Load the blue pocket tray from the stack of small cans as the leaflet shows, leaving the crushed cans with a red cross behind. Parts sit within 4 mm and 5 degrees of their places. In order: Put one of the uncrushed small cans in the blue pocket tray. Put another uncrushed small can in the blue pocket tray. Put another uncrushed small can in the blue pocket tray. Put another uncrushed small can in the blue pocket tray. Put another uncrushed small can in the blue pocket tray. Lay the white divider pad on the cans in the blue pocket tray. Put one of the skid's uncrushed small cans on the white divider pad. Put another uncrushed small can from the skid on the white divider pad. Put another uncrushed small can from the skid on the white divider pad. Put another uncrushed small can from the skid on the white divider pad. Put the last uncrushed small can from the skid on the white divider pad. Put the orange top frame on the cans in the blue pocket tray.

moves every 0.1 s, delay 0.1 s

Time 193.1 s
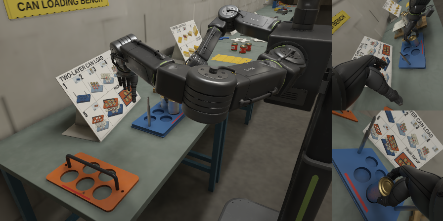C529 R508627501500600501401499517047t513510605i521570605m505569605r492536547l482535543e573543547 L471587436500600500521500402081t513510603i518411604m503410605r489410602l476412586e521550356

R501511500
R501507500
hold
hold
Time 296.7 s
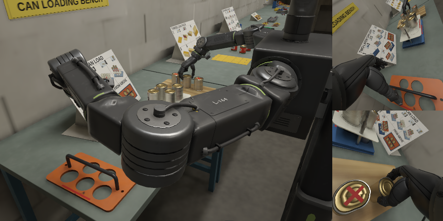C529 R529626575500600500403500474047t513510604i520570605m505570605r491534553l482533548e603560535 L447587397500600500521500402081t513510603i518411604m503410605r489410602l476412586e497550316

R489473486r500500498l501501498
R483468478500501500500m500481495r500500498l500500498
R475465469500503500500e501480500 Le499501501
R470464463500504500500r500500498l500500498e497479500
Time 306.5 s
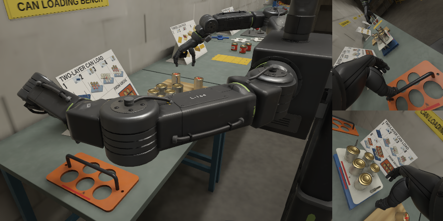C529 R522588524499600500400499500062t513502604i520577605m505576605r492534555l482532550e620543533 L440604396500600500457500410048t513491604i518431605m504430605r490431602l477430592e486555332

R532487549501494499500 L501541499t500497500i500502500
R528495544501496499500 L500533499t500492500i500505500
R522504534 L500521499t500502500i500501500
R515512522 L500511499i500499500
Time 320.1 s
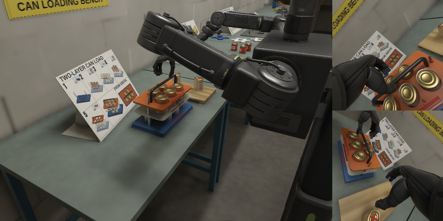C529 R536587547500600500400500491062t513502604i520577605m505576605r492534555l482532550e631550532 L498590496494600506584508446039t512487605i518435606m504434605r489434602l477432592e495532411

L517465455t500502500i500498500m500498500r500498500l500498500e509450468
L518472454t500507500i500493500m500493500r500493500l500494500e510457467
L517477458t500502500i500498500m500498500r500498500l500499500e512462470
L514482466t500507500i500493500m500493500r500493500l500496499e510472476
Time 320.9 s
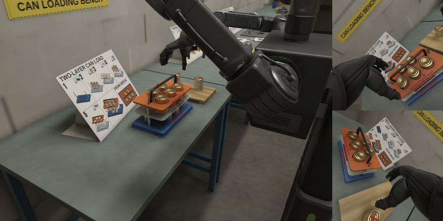C529 R536587547500600500400500491062t513502604i520577605m505576605r492534555l482532550e631550532 L507574474494600506584509446076t513505604i518416605m504417606r489417603l477419589e501506393

Ll499495497
hold
hold
hold
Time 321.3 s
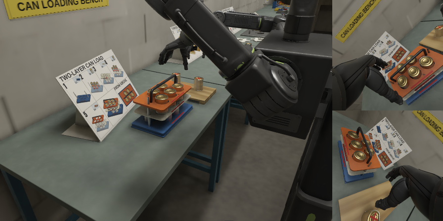C529 R536587547500600500400500491062t513502604i520577605m505576605r492534555l482532550e631550532 L507574474494600505584508446081t513510603i518412605m504410606r489410602l476413586e501506392

Ll501501501
hold
Ll500501500
Ll500499500
hold
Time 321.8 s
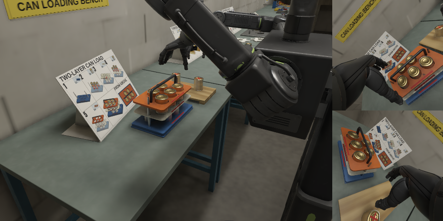C529 R536587547500600500400500491062t513502604i520577605m505576605r492534555l482532550e631550532 L507574474494600505584508446081t513510603i518413605m504410606r489410602l477414587e501506392

hold
hold
hold
hold
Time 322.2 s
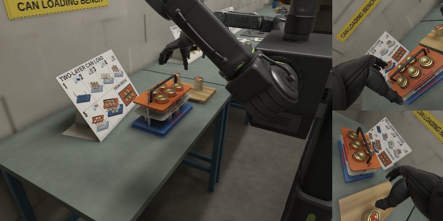C529 R536587547500600500400500491062t513502604i520577605m505576605r492534555l482532550e631550532 L507574474494600505584508446081t513510603i518412605m504410606r489410602l477412586e501506392

hold
hold
hold
hold
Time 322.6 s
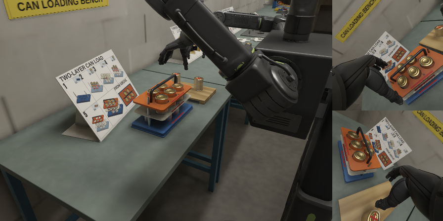C529 R536587547500600500400500491062t513502604i520577605m505576605r492534555l482532550e631550532 L507574474494600505584508446081t513510603i518412605m504410606r489410602l477412586e501506392

done
